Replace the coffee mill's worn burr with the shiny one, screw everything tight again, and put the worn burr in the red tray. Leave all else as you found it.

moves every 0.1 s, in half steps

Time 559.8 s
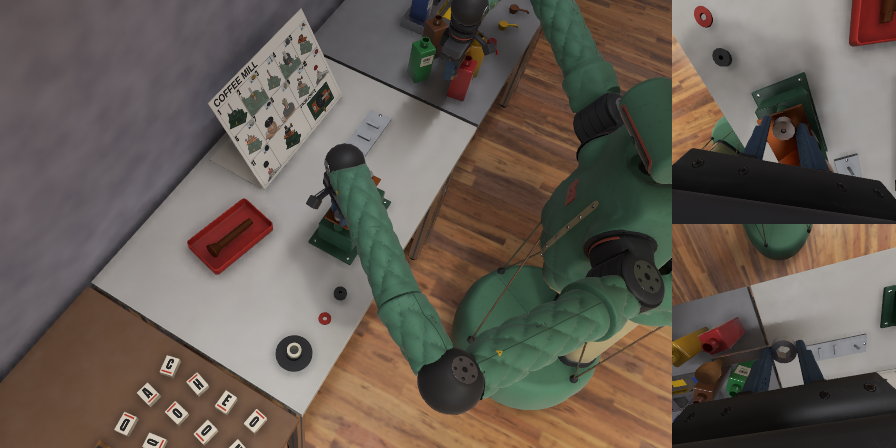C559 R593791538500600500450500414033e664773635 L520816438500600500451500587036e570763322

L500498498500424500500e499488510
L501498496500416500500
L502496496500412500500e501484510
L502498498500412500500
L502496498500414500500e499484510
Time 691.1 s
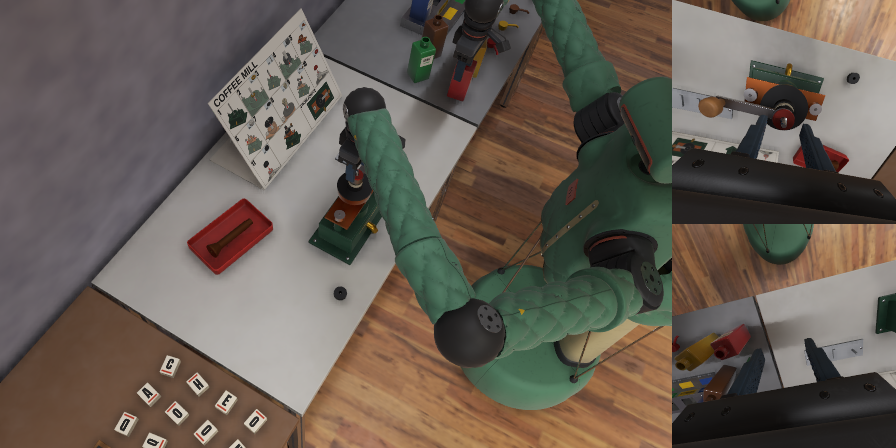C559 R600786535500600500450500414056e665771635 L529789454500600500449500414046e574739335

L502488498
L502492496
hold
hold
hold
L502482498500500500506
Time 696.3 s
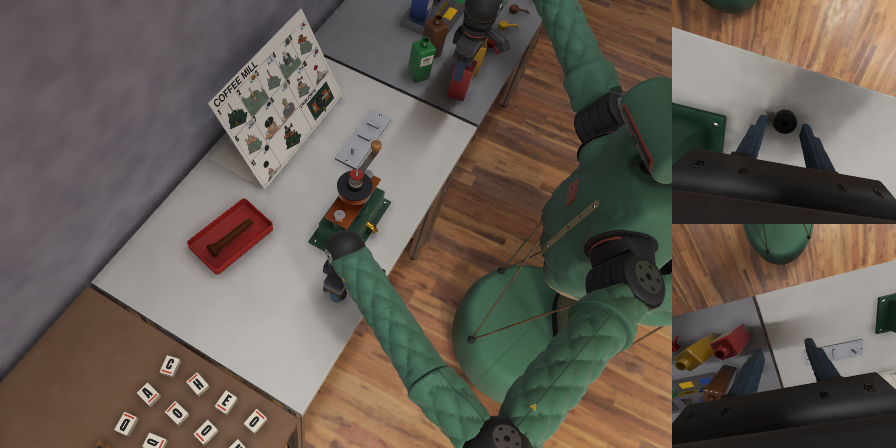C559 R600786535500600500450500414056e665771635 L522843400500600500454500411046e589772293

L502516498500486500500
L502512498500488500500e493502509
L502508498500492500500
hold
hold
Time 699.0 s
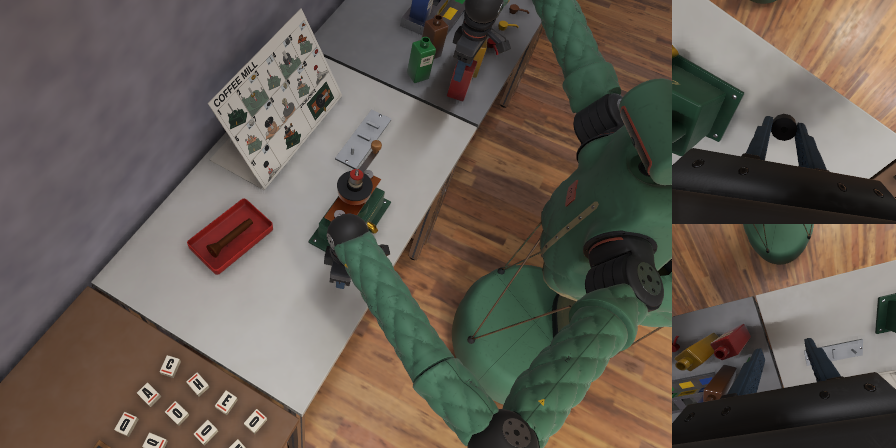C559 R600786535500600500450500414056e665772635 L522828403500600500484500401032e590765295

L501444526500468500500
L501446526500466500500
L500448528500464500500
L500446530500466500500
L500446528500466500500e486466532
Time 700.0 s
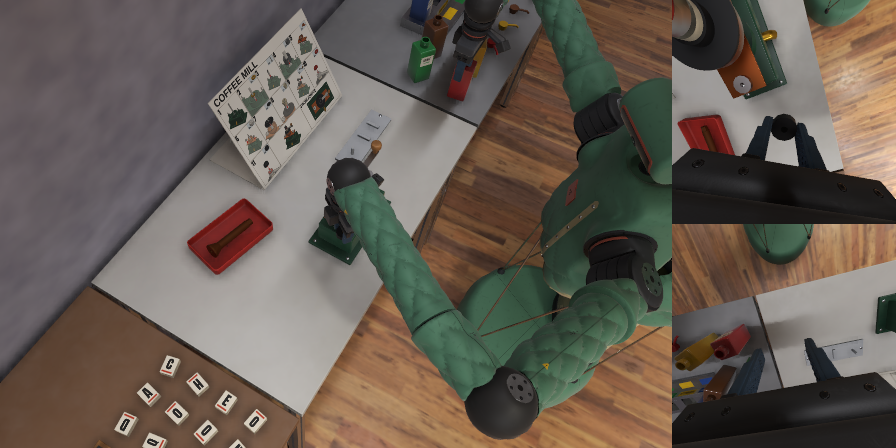C559 R600786535500600500450500414056e665771635 L521802418500600500544500410032e586747308

L503446527500466500500
L501448526500466500500
L500446528500466500500
L500448528500464500500e495464540
L502450531500464502500
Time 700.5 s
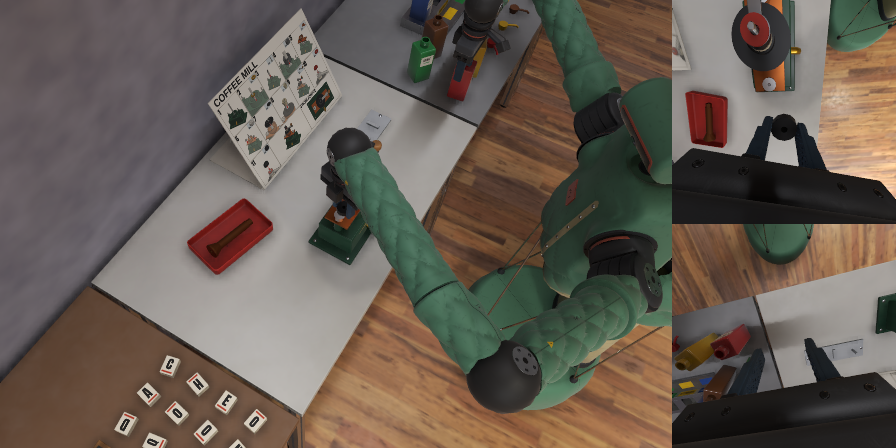C559 R600786535500600500450500414056e665771635 L521788426500600500570500429032e586738317

L504454533500466502500
L509464541502466500500
L514478546502466500500
L517490553500466500500e487472551
L521496555500466500500
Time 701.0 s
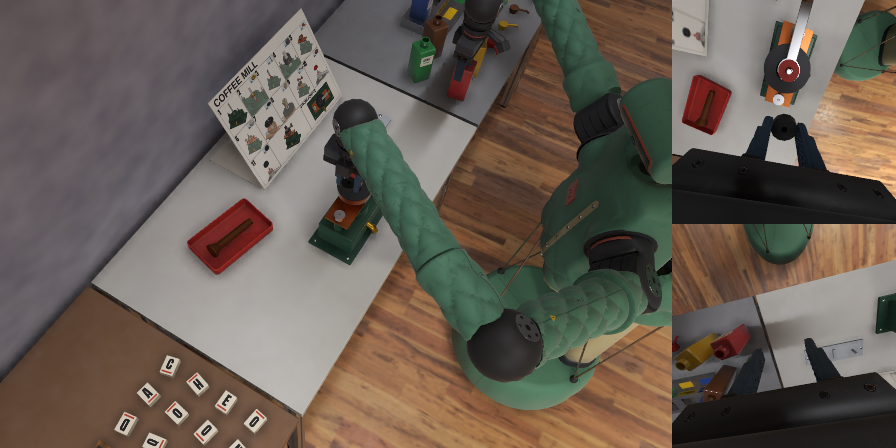C559 R600786535500600500450500414056e665771635 L524781439500600500591500458032e585729327

L525496560502464500500
L525498560502466500500
L521504553500468500500e487480553
L518512545500472500500
L511518526502482500500
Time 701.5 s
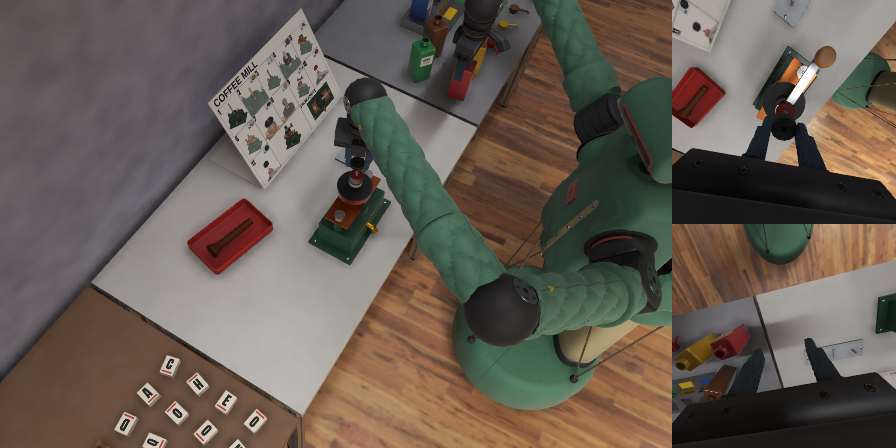C559 R600786535500600500450500414056e665771635 L529782453500600500599500484032e583722338

L505520507502490500500
L502514496
hold
L502498498
hold
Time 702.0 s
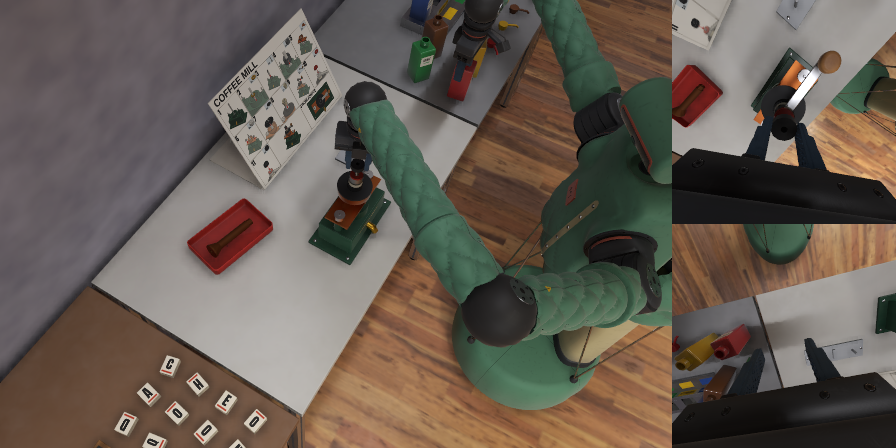C559 R600786535500600500450500414056e665771635 L529785454500600500599500488032e583723339

hold
hold
hold
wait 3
L502498496
hold
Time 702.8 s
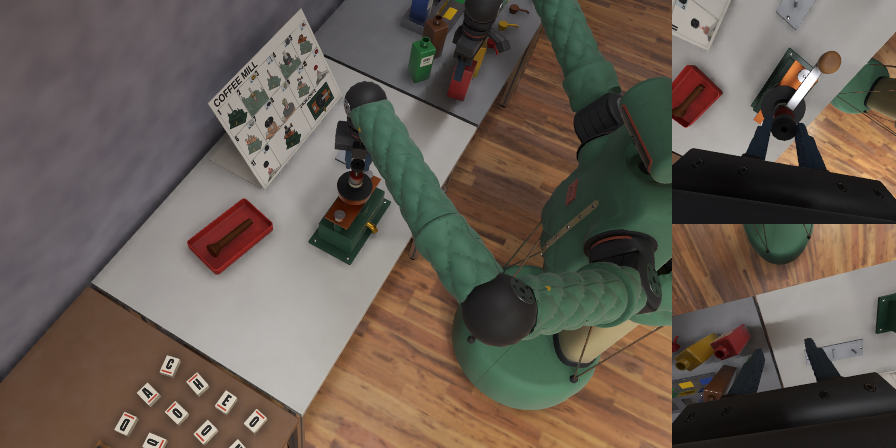C559 R600786535500600500450500414056e665771635 L529785454500600500599500488032e583723339

L501498494
L501498494
L501500494
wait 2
L502498496
hold
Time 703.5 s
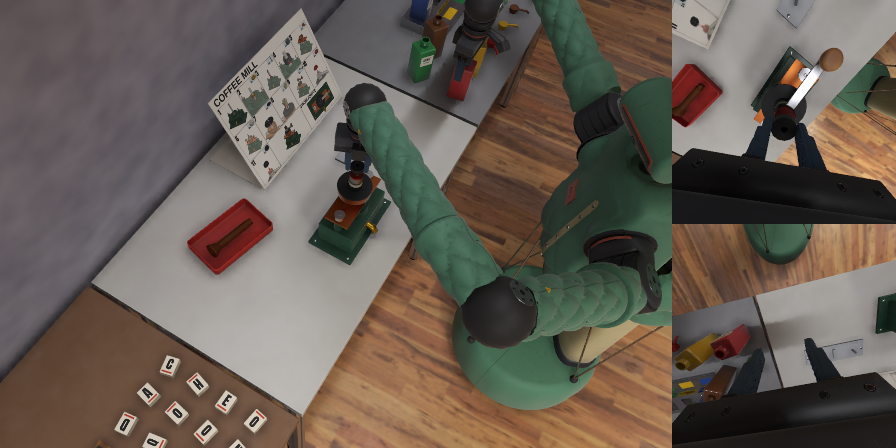C559 R600786535500600500450500414056e665771635 L529786453500600500599500488032e583723338

hold
hold
hold
hold
L502498496
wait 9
L502500496
L502502496
L502502496
L502504498
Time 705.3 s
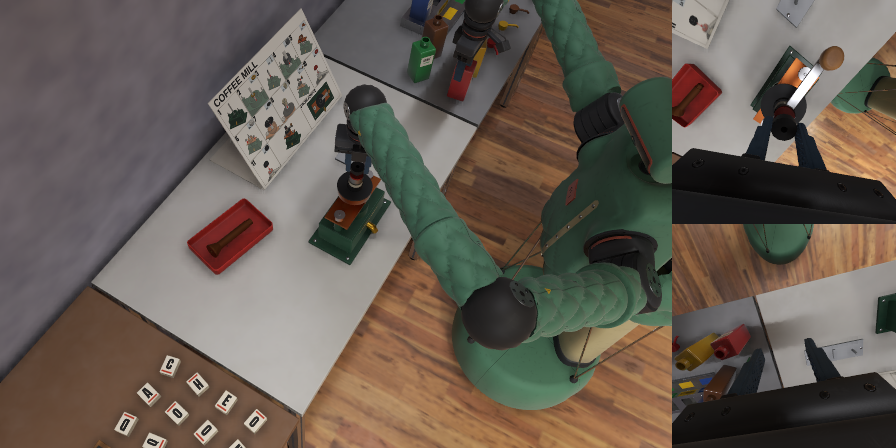C559 R600786535500600500450500414056e665771635 L529787453500600500599500488032e583724338

L502506496
L501506496
L501504496
hold
L502500496
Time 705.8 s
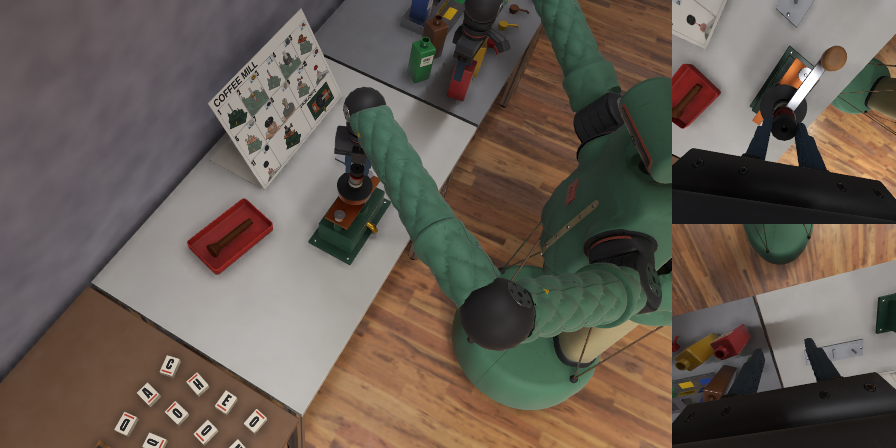C559 R600786535500600500450500414056e665771635 L529788453500600501599500488032e582725338

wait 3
L502498496
L502500496
L502502496
L501504496
L502504496
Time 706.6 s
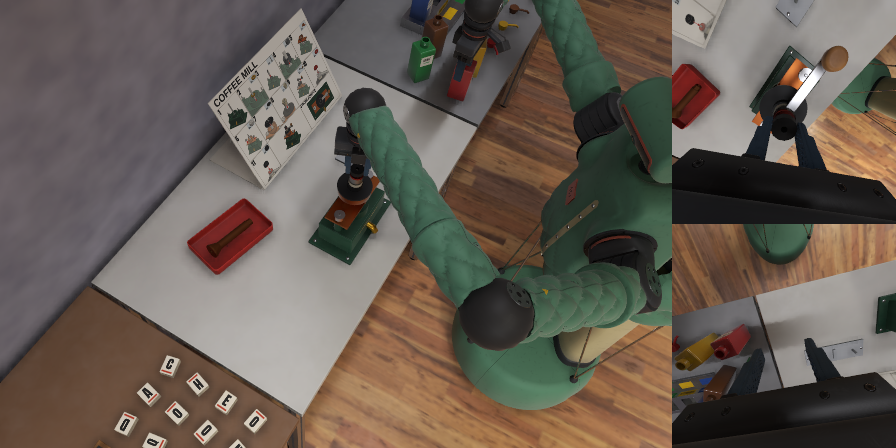C559 R600786535500600500450500414056e665771635 L529789453500600500599500488032e582725338

L502504496e494500513
L502506496
L502508496
L502510496
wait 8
L502510498498502500500
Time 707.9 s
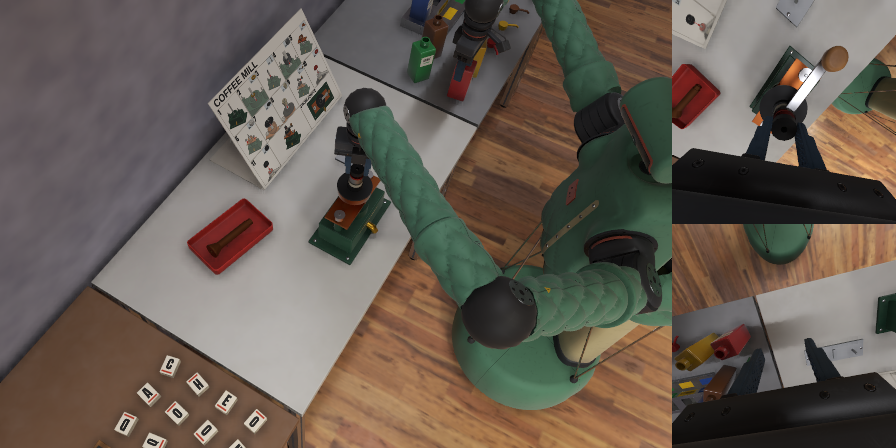C559 R600786535500600500450500414056e665771635 L529789453500600501599500488032e582724338

L502510498498516500500
L502510498500534500500
L502510498500554500500
L502510498500566500500e476534501
L502510498500578500500
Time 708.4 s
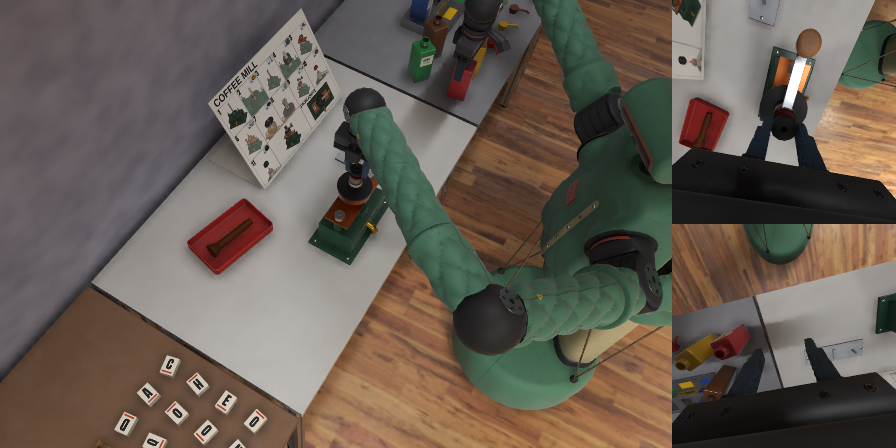C559 R600786535500600500450500414056e665771635 L529789453500600500589500454032e580728337

L502510498500584500500e474538501
L502510498500586500500
L502510498500586500500
L502508496500586500500e476540501
L502508496500586500500
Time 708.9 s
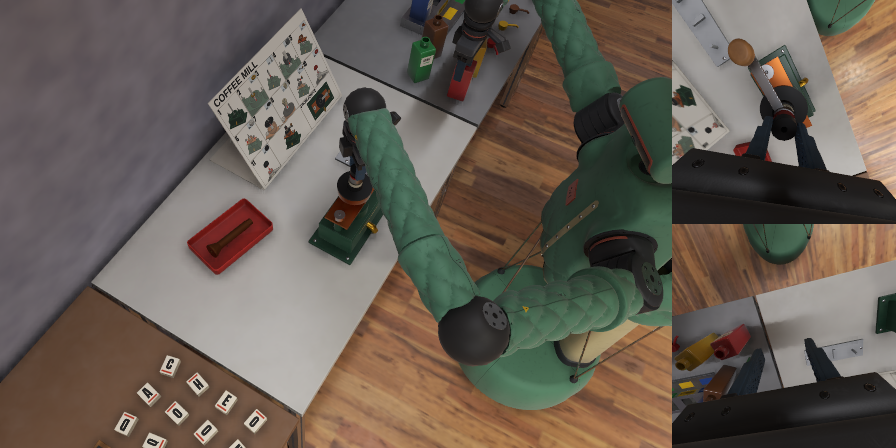C559 R600786535500600500450500414056e665771635 L529789454500600500524500403032e575737335

L502508496500586500500e477536503
L504508497500586500500
L504508497500586500500
L504508497500586500500e479536505
L504508497500586500500
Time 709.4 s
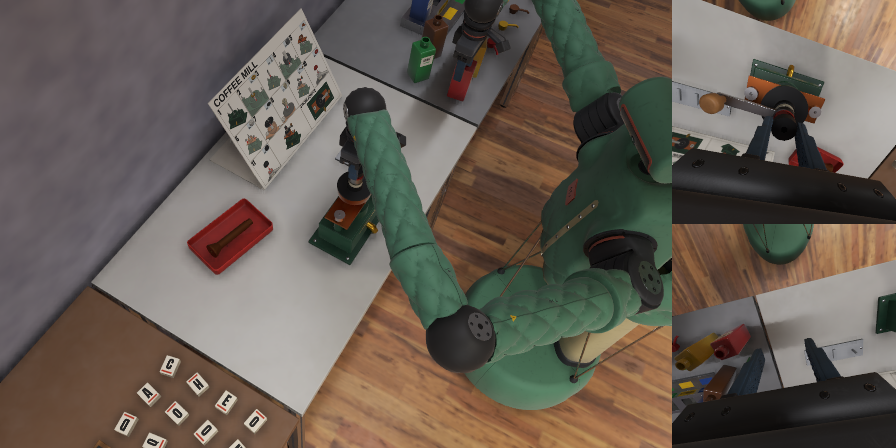C559 R600786535500600500450500414056e665771635 L529789454500600500449500414032e571744334

L502508496500586500500e481534506
L502508496500586500500
L502508496500586500500e481534506
L502508496500586500500
L503508494500584500500
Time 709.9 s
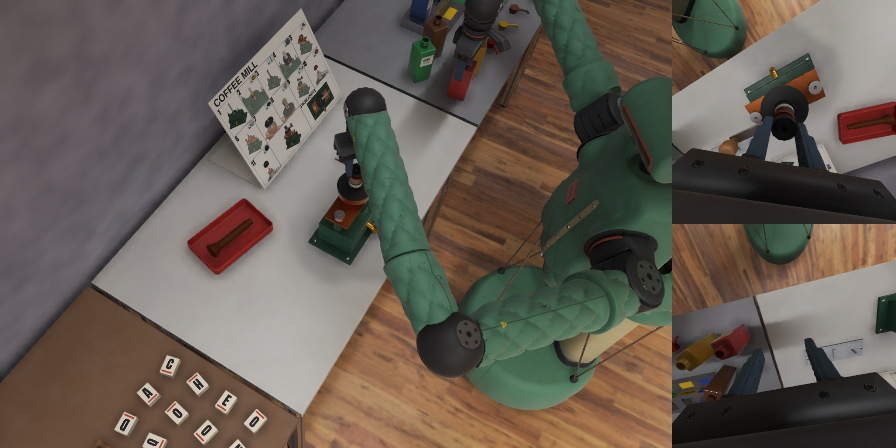C559 R600786535500600500450500414056e665771635 L529789454500600500403500475032e568751334

L503508494500586500500e483534506
L503508494500588500500
L502508496500588500500e485530508
L501508496500586500500
L501508496500584500500
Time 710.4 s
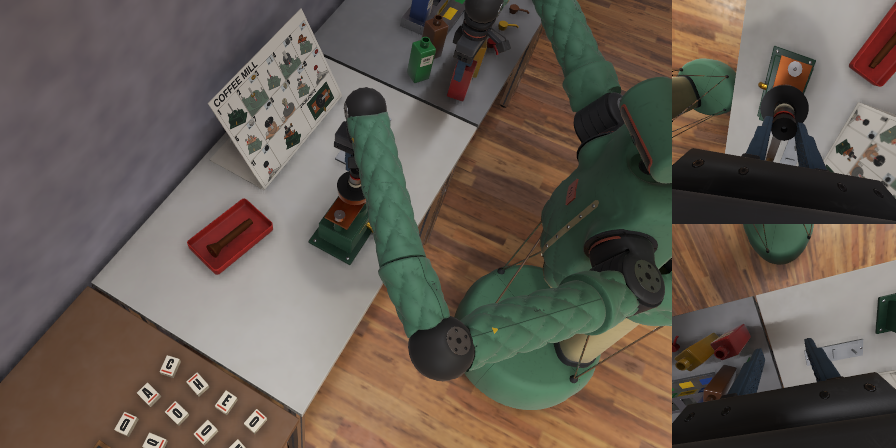C559 R600786535500600500450500414056e665771634 L529789453500600500410500544032e565758334

L501508496500586500500e485530508
L501508496500584500500
L501508496500586500500
L501508496500586500500e487530508
L501506496500584500500
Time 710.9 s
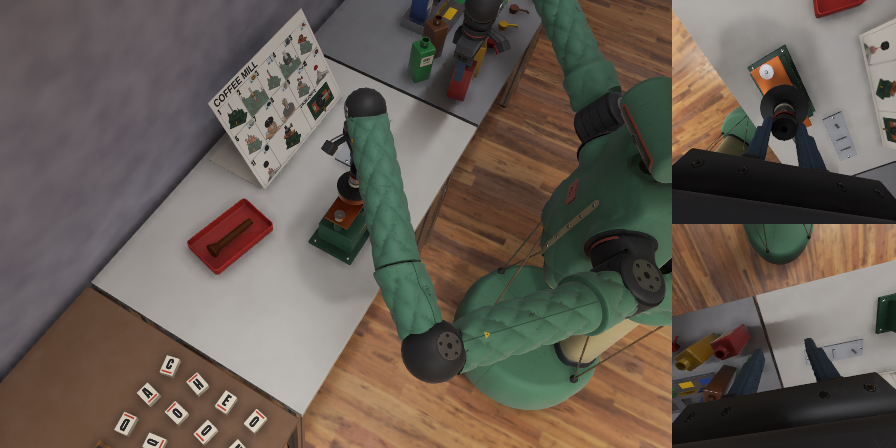C559 R600786535500600500450500414056e665771635 L529789453500600500475500597032e563764335

L501506496500586500500e493512507
L501506496500586500500e501492504
L501506496500580500500
L501506496500574500500e493514507
L501506496500562500500
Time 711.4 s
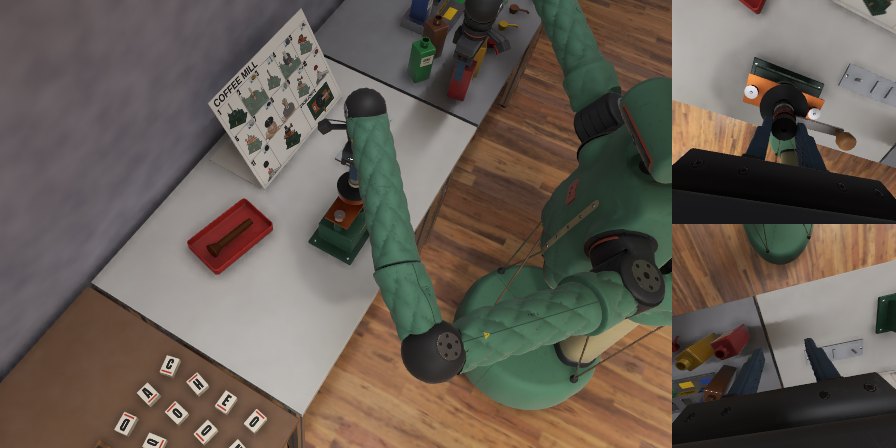C559 R600786535500600500450500414056e665771635 L529789453500600500545500589032e563764335

L500506498500548502500
L500506498500528500500
hold
hold
L500506498500500500515
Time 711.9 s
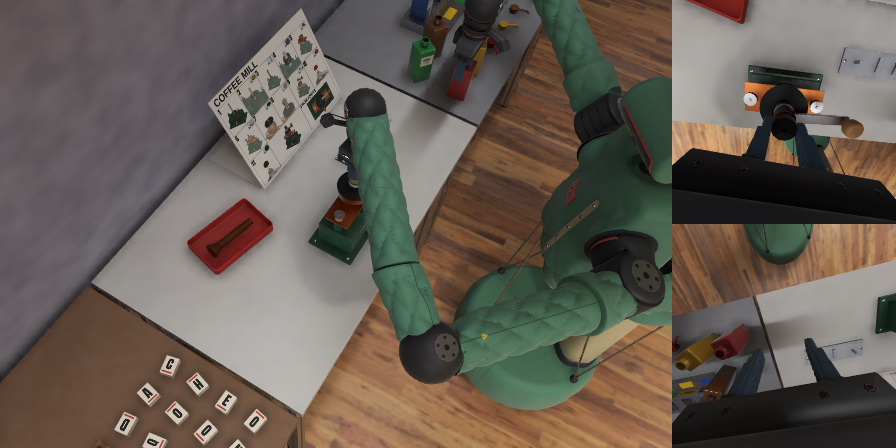C559 R600786535500600500450500414056e665771635 L529789453500600500559500581032e562766335

L500506498500500500512
hold
hold
L506494499500500502500
L504496497
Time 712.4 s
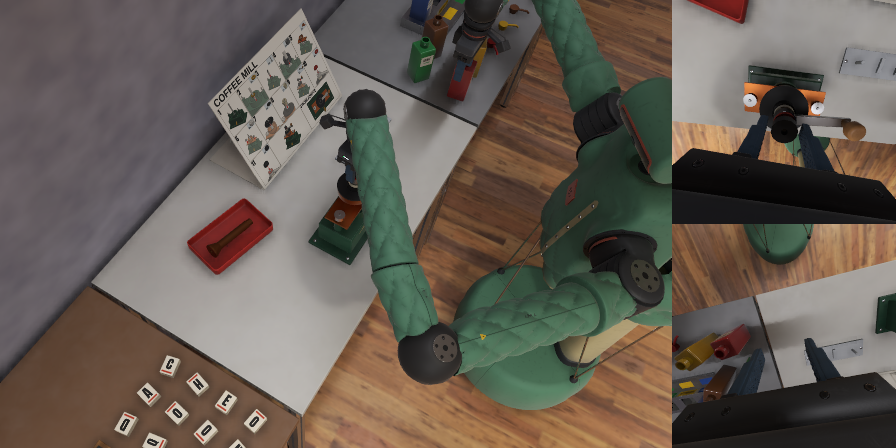C559 R600786535500600500450500414056e665771635 L529791453500600500559500581044e562766335

hold
hold
L502498498500496500500
L502496498500480500500
L502496498500458500500e501490504
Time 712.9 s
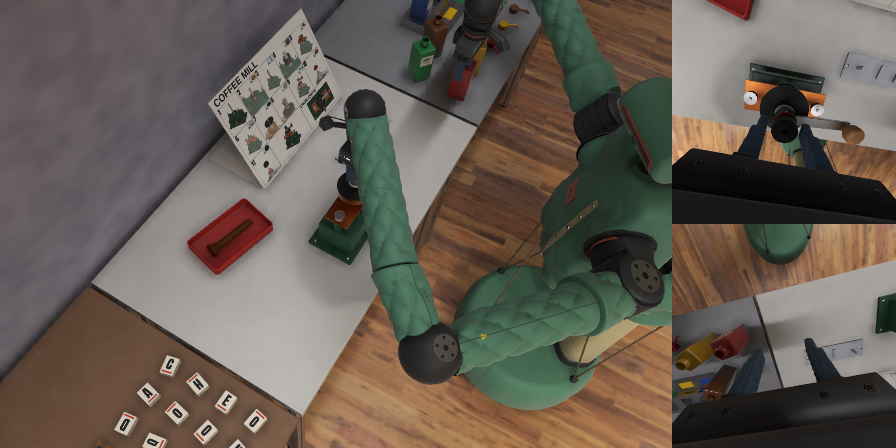C559 R600786535500600500450500414056e665771635 L529791453500600499554501584044e562766335

L502498498500436500500
L502496498502418500500
L502498498502408500500e504482502
L502498496500400500500
L502496498500398500500e507476505
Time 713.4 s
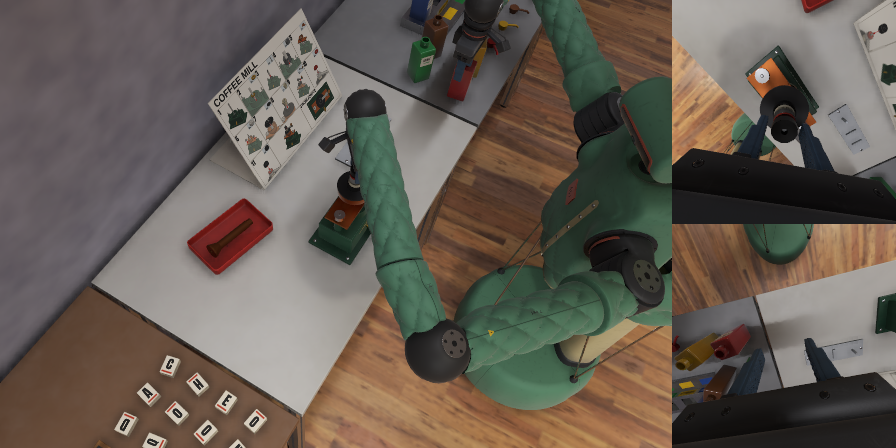C559 R600786535500600500450500414056e665771635 L529790453500600500472500596044e564760334

L502498498500396500500
L502496498500398500500e507476505
L502498498500398500500
L502496496500398500500e507474505
L502498496500396500500
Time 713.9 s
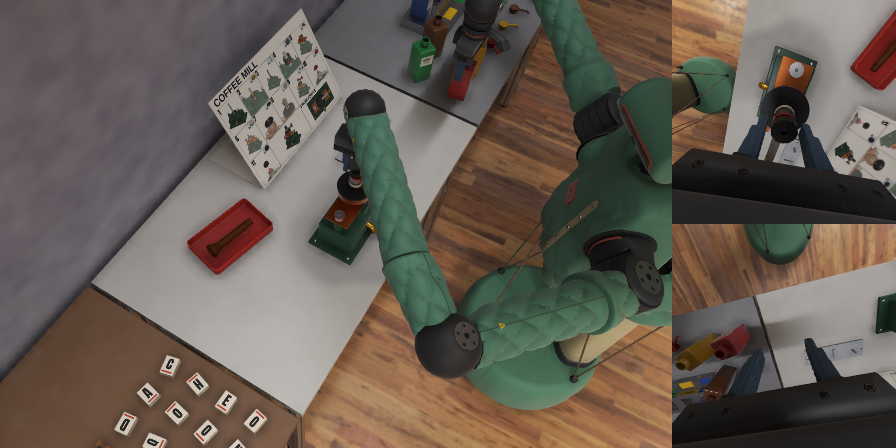C559 R600786535500600500450500414056e665771635 L529790453500600500405501533044e568752334

L502496496500398502500e509474507
L502498498500398500500
L502496498502396500500e509472509
L500498498502400500500
L502496498500396500500e511468511
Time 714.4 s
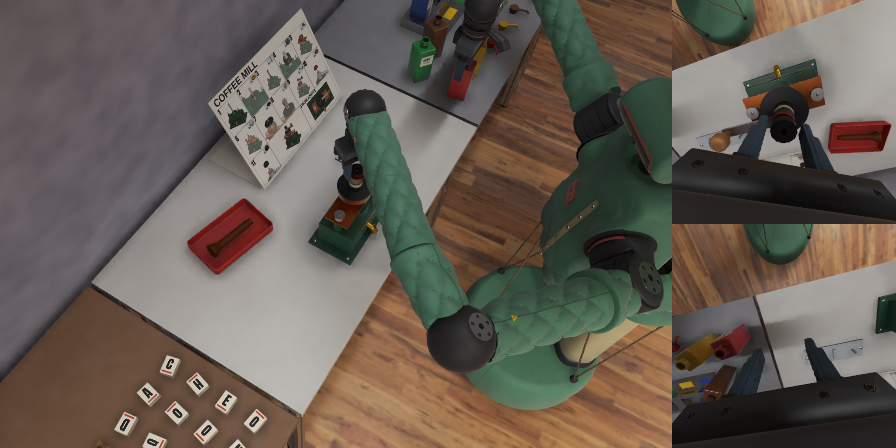C559 R600786535500600500450500414056e665771635 L529791453500600500418500442044e571744334

L502498498500396500500
L502496498500398502500e510468513
L502498496500396500500
L502496496502398500500e512468514
L501498496502396500500
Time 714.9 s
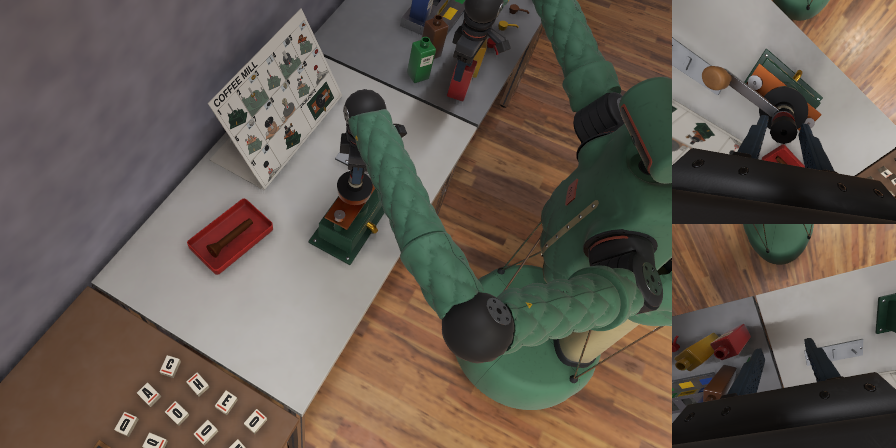C559 R600786535500600500450500414056e665771635 L529791454500600500501500400044e576734336

L502496498500400500500e514466518
L502498498500400500500
L502496498500396500500e517462522
L502496496500396500500
L502496496500404502500e517464522
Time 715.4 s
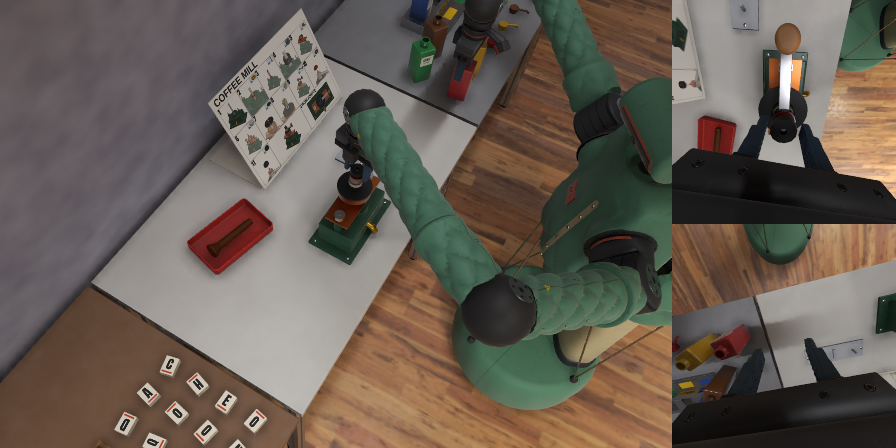C559 R600786535500600500450500414056e665771635 L529791453500600500577500436044e583723339

L502498498502414502500
L502496498502428500500e511474524
L501498496500444500500
L501498496500468500500
L502498498
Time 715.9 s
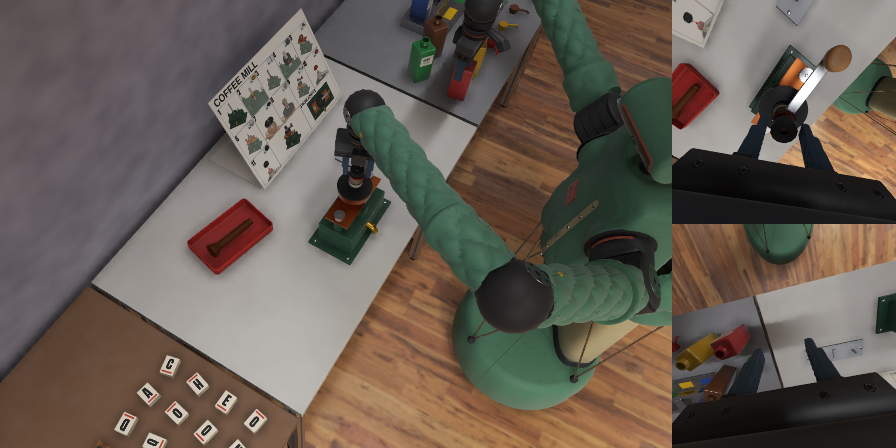C559 R600786535500600500450500414056e665771635 L529791453500600500599500489044e587716342

hold
hold
L502496498500500500460
L502496498500500500460
L502496498500500500460
L502498496500500500467
